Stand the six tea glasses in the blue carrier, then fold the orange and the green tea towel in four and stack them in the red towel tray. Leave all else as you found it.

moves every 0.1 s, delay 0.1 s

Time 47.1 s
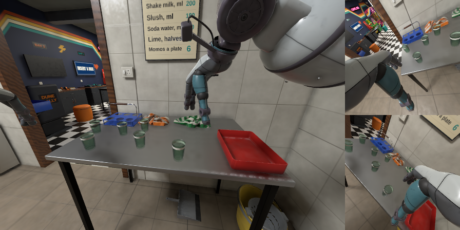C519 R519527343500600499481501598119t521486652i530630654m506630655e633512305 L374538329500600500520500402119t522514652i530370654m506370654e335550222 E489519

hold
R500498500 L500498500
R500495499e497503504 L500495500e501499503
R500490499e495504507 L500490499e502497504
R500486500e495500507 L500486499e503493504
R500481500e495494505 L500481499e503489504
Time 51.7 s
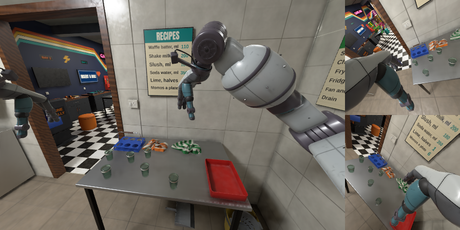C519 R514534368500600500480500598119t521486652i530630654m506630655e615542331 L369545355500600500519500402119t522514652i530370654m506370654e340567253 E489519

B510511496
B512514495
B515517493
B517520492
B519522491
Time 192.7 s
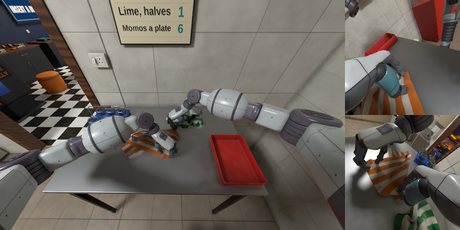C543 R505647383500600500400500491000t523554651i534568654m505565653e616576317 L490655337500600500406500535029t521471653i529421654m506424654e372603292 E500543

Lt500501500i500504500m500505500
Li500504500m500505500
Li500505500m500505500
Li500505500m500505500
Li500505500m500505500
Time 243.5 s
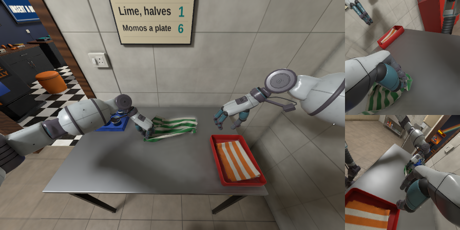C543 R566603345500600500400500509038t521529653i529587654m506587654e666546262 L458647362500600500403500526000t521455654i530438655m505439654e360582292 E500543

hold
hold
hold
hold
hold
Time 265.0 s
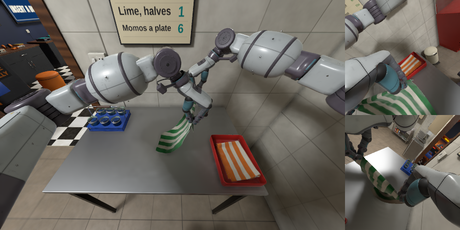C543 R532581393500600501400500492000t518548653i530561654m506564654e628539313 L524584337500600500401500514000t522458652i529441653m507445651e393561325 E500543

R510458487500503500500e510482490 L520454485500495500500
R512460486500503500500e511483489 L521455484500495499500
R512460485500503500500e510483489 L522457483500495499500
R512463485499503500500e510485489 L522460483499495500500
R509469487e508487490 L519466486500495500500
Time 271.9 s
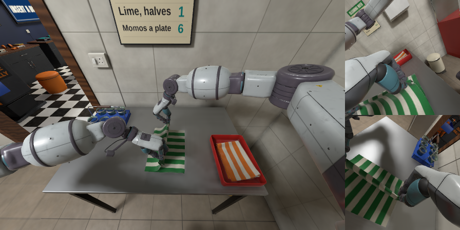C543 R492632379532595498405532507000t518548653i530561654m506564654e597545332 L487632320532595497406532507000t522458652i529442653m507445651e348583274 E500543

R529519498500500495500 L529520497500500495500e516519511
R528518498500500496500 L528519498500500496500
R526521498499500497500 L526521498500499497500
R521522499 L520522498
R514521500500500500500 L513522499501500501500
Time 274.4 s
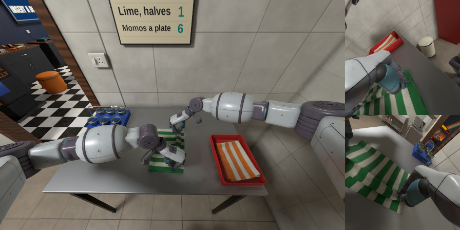C543 R507654378501600500400501507000t518548653i530561654m506564654e620567316 L503655319501600500400501507000t522458652i529441654m507445651e368593295 E500543

hold
R501501500
Rt506526490i499484493m501492496 L500501500500501501500t503474492i500514494m499501499
R500500500t504511496i500498498m500500498 L501501499t501487497i501497500m499491501
R500500499t503497500i500506499m500509500 L501501499500500500500t500499500i501487502m499486502
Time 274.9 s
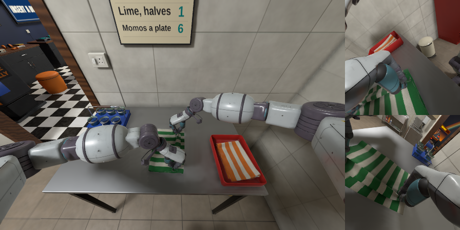C543 R507654378500600500400500507000t518548653i530561654m506564654e621567316 L503655319500600500400500507000t522457653i529441654m507444652e369593295 E500543

Rt503494501i500510500m500509500 Lt500501501i501486501m499484503
Rt504492501i500512499m500508500 Li501485499m500488502
Ri500510500m500503500 Lt500502501i501487499m500494501
Rt501499500i500504500 Lt500501500i500490499m500498500
Rt500502500i500502501 Li500497500
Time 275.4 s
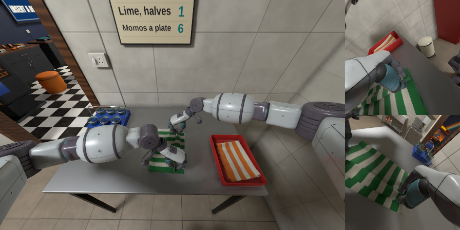C543 R507654378500600500400500507013t522542653i530574654m506575654e621567316 L503655319500600500400500507012t521457654i530424654m506426654e369593295 E500543

Rt500507499i500498500m500499500 Li500503501
Rt499500500i500501500 Lt500495499i500499501m500501500
Rt500499500m500501500 Lt501489497i499502499m500503499
Rt500503500i500498500m500499500 L500501500t502483495i499505498m500505498
Rt501509498i500494499m500497499 Lt501489497i500504499
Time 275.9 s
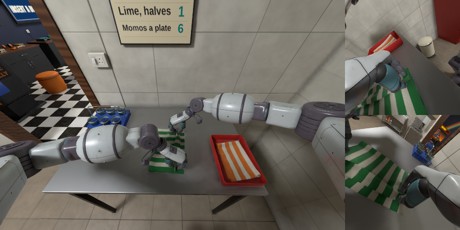C543 R507654378500600500400500507011t521544653i530576654m506574654e621567316 L503655319500600500400500507008t522453652i530422654m506427654e369593295 E500543

Rt501512497i500492498m500496499 Lt500495499m500502500
Lt500499500
Rt500501499i500499500m501500500 Lt500503500i500501500m500499500
R501500500t499494501i500503501m500504501 L501500499t499510502i500500501m500496501
Rt499489502i500505501m500506501 Lt499514502i500499501m500494501
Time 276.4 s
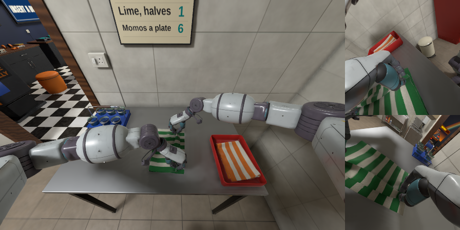C543 R507654378500600500400500507000t522551651i530571653m506571653e621567316 L503655319500600500400500507000t523446651i530425653m506430653e369594295 E500543

Rt499489502i500505501 Lt499512502i500499501m500495501
Rt500493501
Lt500504501i500498501m500498500
R500501499t500496500i500503500m500503500 Lt500504501i500495501m500497501
Rt500497500 Lt500503500m500497500
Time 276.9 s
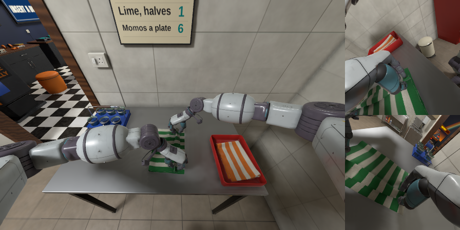C543 R508654378500600500400500507016t521540653i530576654m506576654e621567315 L503655318500600500400500507016t521460653i530424654m506424654e369594295 E500543

Lt500502500i500495500
hold
hold
Rt500498500i500502500m500502500 Lt500502500i500496501m500498500
Rt500497500i500503500m500503500 L501501499t500504500i500495501m500497500
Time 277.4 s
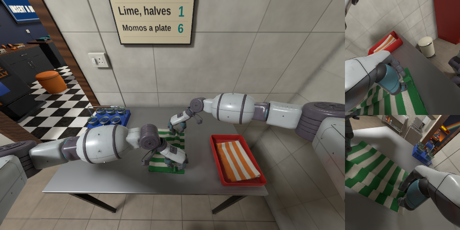C543 R508654378500600500400500507022t521537653i530579654m506579654e622567315 L503655318500600500400500507022t521463653i530420654m506421654e369594295 E500543

R501500500
Lt500502500
Rt501498500i500502500m500502500 Lt500501500i500495500m500499500
R500500499t501497500i500503500m500503500 Lt500503500i500494500m500497500
Li500494500
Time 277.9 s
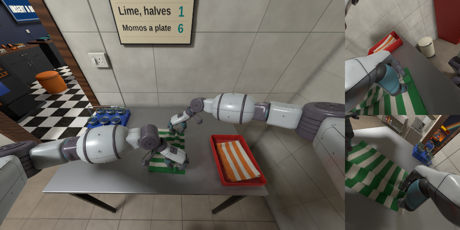C543 R508654378500600500400500507029t521534653i530582654m506583654e622567315 L504655318500600500400500507029t521466653i530416655m506418654e369594295 E500543

L501501499
Rt500498500i500502500m500501500 Lt501503500i500495500m500498500
R501500500t500497500i500503500m500502500 Lt501504500i500495500m500497500
Rm500502500 Lt501504500
Li500497501
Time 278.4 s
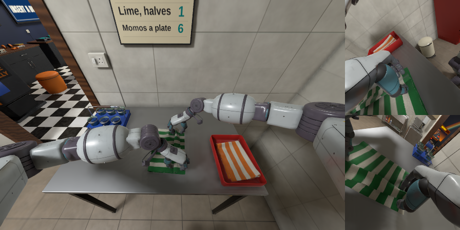C543 R508654377500600500400500507036t521530653i530586654m506586654e622567315 L504655318500600500400500507038t522470653i530411654m506414654e369594295 E500543

R500501499t500498500i500502500m500502500 Lt500505500i500496501m500497500
Rt500497500i500503500m500503500 L500502499t500505500
Lt500503500
Lt500500501
Rt500498500i500502500m500502500 Lt500502500i501494500m500497500
R499501500t500497500i500503500m500503500 L499502500i501493500
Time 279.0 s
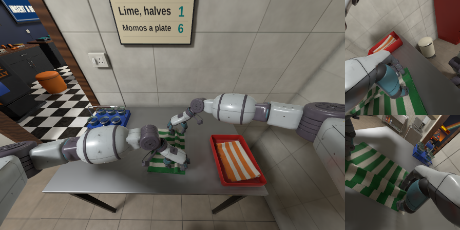C543 R508654377500600500400500507043t521526653i530589654m506589654e622567315 L504655318500600500400500507045t521475653i529410655m506411654e369594295 E500543

R498501500t500498500i500502500m500502500e497497503 L498502500t500502500i501494500
R497500500t500496500i500504500m500505500 L497502500t500505500i501493500m500495500
R496500501t500498500i500502500m500504500 L497502500
R496501500t500495500i500505500m500506500 L497502500t500508500i500492500m500493500
R497500500t500498500i500502500m500501500 L497502500i500495501m500496501
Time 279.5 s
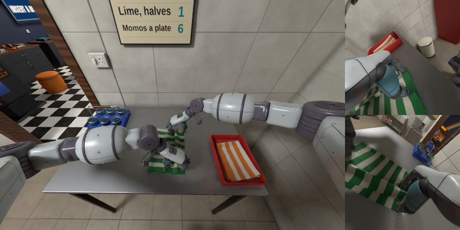C543 R507655377500600500400500507051t521523653i530593654m506594654e621566316 L503655318500600500400500507054t521478653i530403654m506405654e368594295 E500543

R498500500t500495500i500505500m500505501 L496502500t500509501i500493501m500493501
R497500501t500498500i500502500m500502500 L496502500t500506500
R497501501t500495500i500504500m500505500 L496502500t500508500i500492500m501492500
R497501500t500499500i500501500m500502500 L497503500
R497500500t501496500i500504500m500505500 L497503500t501510500i500491499m501491500
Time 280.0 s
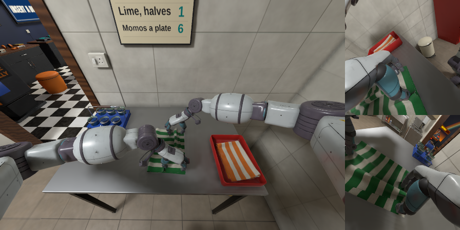C543 R505655377500600500400500507060t521518653i530598654m506598654e620567317 L501655318500600500400500507069t521486653i530397655m506398655e367593294 E500543

R496500500t501499500i500502500m500503501 L496502501i500494499m500494500
R496500501t500496500i500505500m500507501 L495502501t501514499i500493499m500491500
R496500501t500499500i500501500m500503500 L495502500i500499500
R497500501t500496500i500504500m500507500 L496502500t500513499i500496500m499490500
R497501500t500499500i500501500m500503500 L496502500t500510499i500499500m499491500
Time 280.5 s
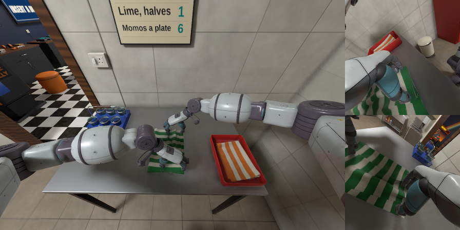C543 R504655377500600500400500507069t521514653i530603654m506604655e619567317 L499655318500600500400500507087t522496653i530388654m506390654e366592293 E500543

R497501500t500495500i500504500m500506500 L496502500t501512499i500496500m499490500
R496500500t500498500i500501500m500503500 L496502500t501509499i500498500m500494500
R496500500t500495500i500504500m501506500 L496502501t501508499i500497500m500494500
R497500501t500499500i500501500m501503500 L496501501i500498500m500494500
R497501501t500496500i500504500m500505500 L497501501t500504500i500496500m500494500
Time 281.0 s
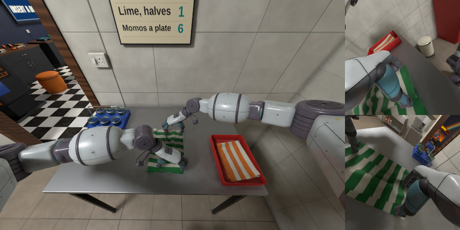C543 R502655377500600500400500507077t521510653i530606654m506609654e618567318 L498655318500600500400500507105t522508652i530384654m506381654e365592292 E500543

R497501500t500498500i500502500m500502501 L497501500t500497501
R497501500t500495500i500505500m500505501 L497501500i500496500m500495500
R497500500t500493500i500507500m500508500 L497501500t500496501
Rt500490500i499510500m500513500 L498501500i499498501
R499500500t500490500i499510500m499515499 L499500500t499499501m500500501
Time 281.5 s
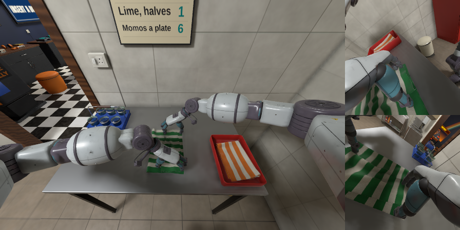C543 R500655377500600500400500507089t521504653i530612654m506615655e617567319 L496655318500600500400500507111t522507653i530378654m506374654e363591291 E500543

R500493501t500493500m499512499 L500494500m500501501
R500486501t500499500i500501500m499504499e501490502 L500486500t500497501i500501500e499491505
R500477500i500498500m500494500e503485502 L500477500t500497500i500503500m500504500
R500473499m500497501e504485501 L500473500t500496500m500504500
R500473500t500503500i500497500m500496501e504486500 L500473500i500503500m500504500
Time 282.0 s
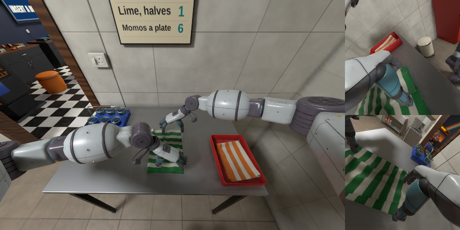C543 R500649377500600501400500507108t521496653i529620655m505627654e617564319 L496650318500600500400500507108t522504654i529379655m506375655e362588291 E500543

R500476500m500495500 L500476500t500498500i500503500m500505500
R500486500m500495500 L500486500
R500496500m500495500 Lt500501500i500498500m500499500
Rm500496500 Lt500494500i500502500m500501500
Lt500500499i501499500
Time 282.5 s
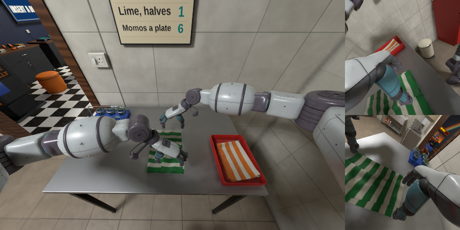C543 R500640377500600500400500507100t521499653i529617655m506620654e619559319 L496641318500600500400500507100t522502654i529382655m506381655e362584293 E500543

Rm500499500 Lt500498500m500501500
R498501499t500503500i500497500m500498500 L499501500m500501500
R495503498t500507500i500493500m500494500 L497503501t500496500i500503499m500504500
R491505498t500510500i500490500m500491500 L495504502t500493500i500507500m500507500
R490506498t500505500i500495500m500495500 L494505502500500499500t500491500i500509500m500510500
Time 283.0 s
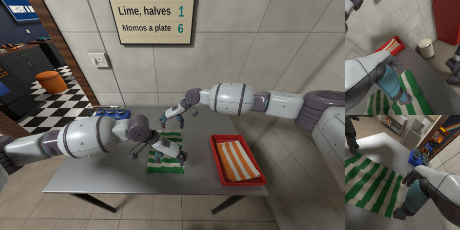C543 R499640377500600500400500507093t521502653i529614655m506615654e618559319 L495641318500600500400500507096t522499654i530383655m506382655e361584293 E500543

R490505498t500504500i500495500m500495500 L494505503t500496500i500504500m500505500
R490505497t500502500i500498500m500499500 L494505502t500497500i500503500m500505500
R490505497t501511500i500492500m500496500 L495504502i500503500m500504500
R490505498500500501500t500501500i501499500m500498500 L495505502i500504500
R490505498t500505500i500496500m500497500 L495505502500500499500i500499500m500501500
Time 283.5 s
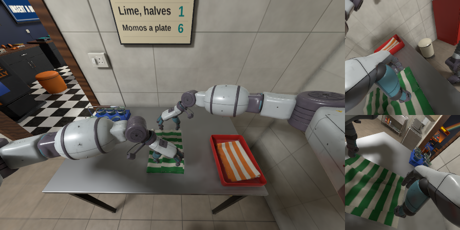C543 R494643376500600500400500507076t521511653i529605655m506608654e615561321 L492643319501600500400501507079t522491653i530391655m506392655e359584290 E500543

R490505498t500496500i500503500m500499500e493500504 L494505502t500489500i500505500m500504500
R490505497i500502500 L494505502t499500500i500500499m500501500
R490504498t500497500 L494505503t500498500i500501500m500501500
R490506497 L495506502t500505500i500499500m500498500
R490505498 L495505503
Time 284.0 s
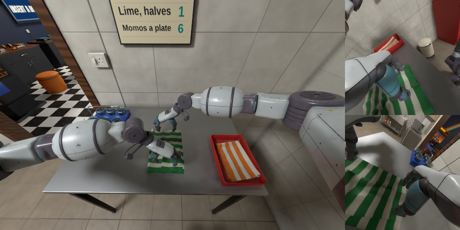C543 R489645375499600500400499507075t522511653i530605655m506606654e611562323 L490646321502600500400502507072t521487654i530394654m506395655e358584288 E500543

R490506498 L495506502500500499500m500499500
R491508498 L495507502
R493511498500500501500 L496510501
R497514499 L498513501
R500516500e497506500 L500516500
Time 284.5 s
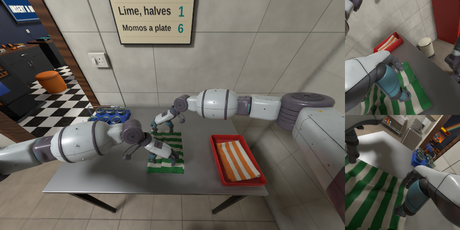C543 R484649374499600500400499507075t522510653i530605655m506606654e608565324 L487650322503600500400503507075t521490654i530394655m506394655e356585286 E500543

R500515500 L500515500
R500510500t500497500i500503500m500503500 L500511500t500501500i500499500m500499500
R501506499 L501506500
R503503500 Lt500503500i500498500m500498500
R504503500t500495500i500503500m500503500 L501504500
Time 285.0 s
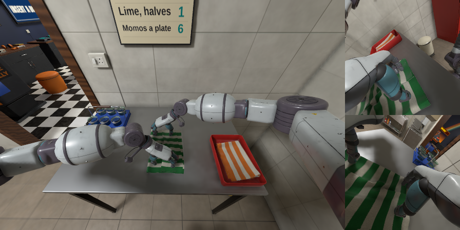C543 R484655374499600500400499508078t521509653i530608655m506608654e607567325 L487655322502600500400502507076t521490653i530393655m506394655e357587286 E500543

R504502500i500502500 L501504500t500504500i500498500m500497500
R504502500t501491500i500504500m500505500 L501504500t500504500
R504502501t501494500i500501500m500502500 L501504500t500506500i500497500m500497500
R504502501t501491499i500504500m500504500 L501504500
R504502500 L501504501t500506500i500497500m500498500
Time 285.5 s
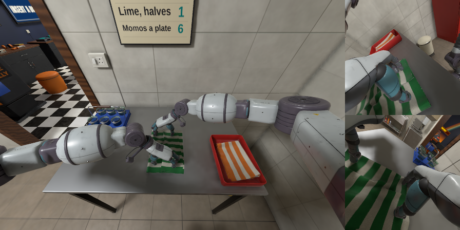C543 R485655374499600500400499507087t521504654i530611655m506612654e608567324 L488655322501600500400501507082t521493653i530391655m506390655e358588286 E500543

R504502500t501490499i500506500m500507500 L501504501t500506499
R504502500t501494500i500502500m500504500 Lt500507499i500498500m500497500
R503502500t500492500i500504500m500507500 L500504500m500498500
R503501500t500496500i500502500m500505500 L500503500t500506500i500498500m500497500
R503502501t500493499i500505500m500508500 L501503500t500506500m500497500
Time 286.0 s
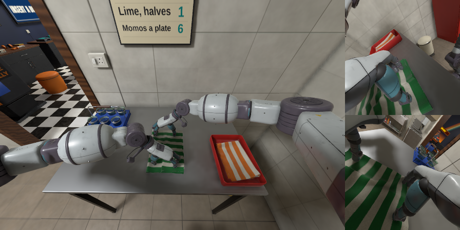C543 R487655374499600500400499508102t522495653i530617655m506618654e609568323 L489655322502600500400502507090t521498653i530387655m506388655e358588287 E500543

R504502501i500504500 Lt501506500i500497500m500496500
R504502500t500491498i500506500m501509500 L501503501
R503502500t500492498m500509500
Lt500501500
R500498501 L499500500t500494501i499502500m500502500
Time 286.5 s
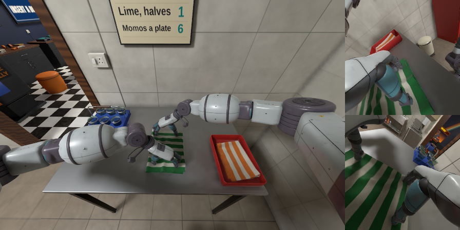C543 R489655374498600500400498508119t522487652i530625655m506627654e610568322 L490655322502600500400502507099t522503653i530384655m506384655e359589287 E500543

R500491501t500500499 L499493500t500488501i499506500m500504500
R499482501t500506502i500498500m500498500 L499484500t500480501i499511501m500507500
R500474500t500507502m500495500e503483502 L500475500t501471499i500518500m500510499e496487503
R501472499t500509502i500496500m500495500 L500472499t501479499m500509500
R501473500m500495500 L500473500t499512499i501493499m500498500
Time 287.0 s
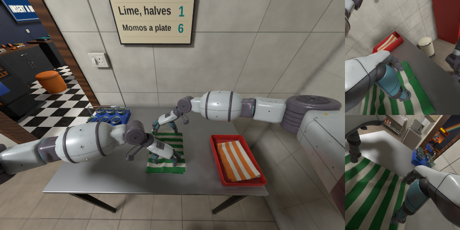C543 R489649373498600500400498508116t521489652i530623655m506628654e612564322 L489649322503600500400503507070t522483654i529396656m506391654e358586287 E500543

R500481500m500495500 L500480500t499520500
Rt500502500m500499500 L500490500
Rt499500500m500497500
Rt500499500m500498500
R500499500t500499500
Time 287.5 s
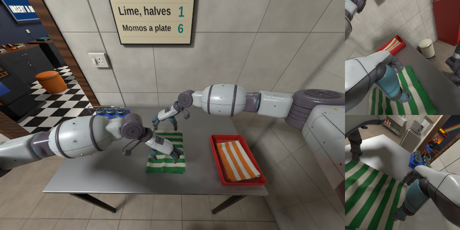C543 R489641374498600500400498508105t522496653i530621655m506623654e613560322 L489641322503600500400503507084t521494654i530389655m506389654e357582288 E500543

hold
hold
hold
hold
R504500498500495500500t500503500i500498500m500497500 L497500502500496500500t500497500i500503500m500503500
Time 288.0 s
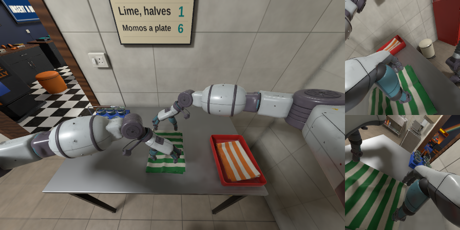C543 R489640374498600500400498508105t521495653i530621655m506621654e613560322 L489641322503600500400503507085t521494653i530389655m506389654e357582289 E500543

R508500495500490500500t500507500i500494500m500493500 L493500504500491500500t500496500i500505500m500505500
R512500494500486500500t500509500i500491500m500490500 L489500506500486500500t500496500i500505500m500505500
R514501493500484499500t500510500i500490500m500489500e502504498 L487500507500483501500t500496500i500505500m500505500
R515501493500482499500t500511500i500490500m500489500e501503499 L487501508500482501500t500496500
R516501492500481499500t500504500i500496500m500495500 L486501509500481500500i500503500m500501500
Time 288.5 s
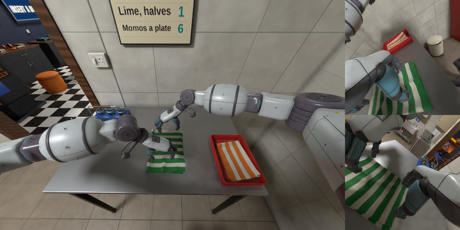C543 R494640371499600500401499486083t522506653i530610655m506609654e614562321 L485641325502600500401502486074t522490653i530396655m506395654e353581284 E500543

R516501492499481499500t500503500i500496500m500496500 L486501509500481500500t500490500i500507500m500504500
R516501492499481499500t500499500i500500499m500499500 L486500509500481501500t500499500i499500500m500501500
R515500493500481499500t500507500i500495500m500497500 L486500509500481501500i500498500e492497489
R515501492500481499500t499500500i500499500m500499500 L486500509500481501500
R513500492500481499500t500501500i500498500e495498503 L488500509500482500500m500499500
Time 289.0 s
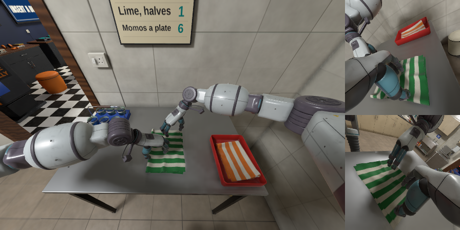C543 R502640366499600501412499453071t522512653i530604655m506603654e615565320 L477641329501600500412500453068t522486653i530397655m506397654e348581277 E500543

R511501491499481499500t500499500e494497504 L490501510500482500500t500501500
R509501490499481498500t500501500 L492501511501481501500
R507503489500481498500 L495502510500481501500
R504501489500481499500 L497500511501481500500
R503500489500481499500 L498500512501481500500
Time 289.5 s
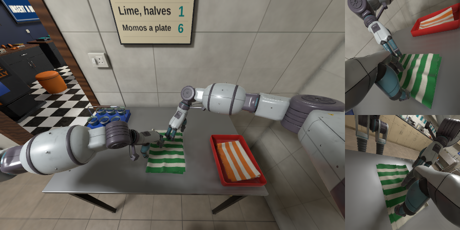C543 R507641361499600501432500426070t521512653i530603654m506603654e613565322 L473641335500600499433500426070t521487653i530397655m506397654e348583274 E500543

R502501488499481499500e488498507 L499502512500481500500
R502501488499481499500e488496507 L499502513500482501500
R502501489500481499500e489497507 L499502512500482501500
R502501489500482499500e489498506 L499501512501481501500
R502502488500482499500e490499506 L499501512501481501500
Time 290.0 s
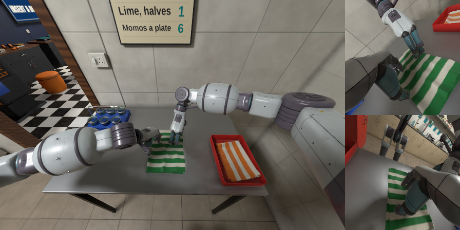C543 R508641355499600501461500408070t521512653i530603654m506603654e608564324 L472642341501600499461500408070t521487653i530397655m506397654e352590276 E500543

R502501488500481499500e489498505 L499501512500481501500
R502502488499481499500e490499505 L499503511500482501500
R501500489499483500500e491497505 L499501511500483501500
R501502491500487499500 L500501508500487501500
R501500494500490499500 L500500506500490501500
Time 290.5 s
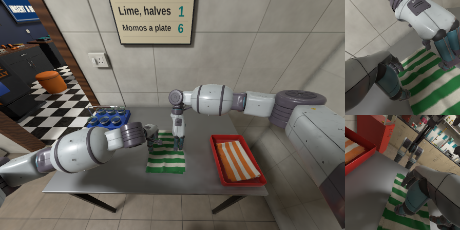C543 R509642349499600500492500400070t521512653i530603654m506603654e603563327 L471642347501600500493500400070t521487653i530397655m506397654e359597281 E500543

R501499497 L500500504
R500500499500498500500 L500501501
hold
R500500500
hold
hold
